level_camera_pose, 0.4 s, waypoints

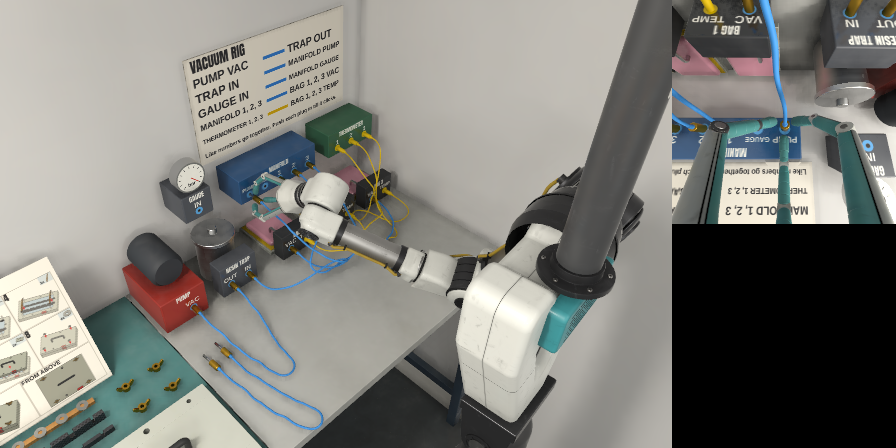R -195 905 1177, -60 52 61, -80 -43 -43, 26, tips 0 -19 199, 17 10 200, -17 10 199. Base. Camera 1101, 0 64 77, 100 0 0
R451726544440552561420457457026t500500500i500500500m500500500 B500500500

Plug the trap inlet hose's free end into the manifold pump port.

R452727543435538566425453454026i499500500
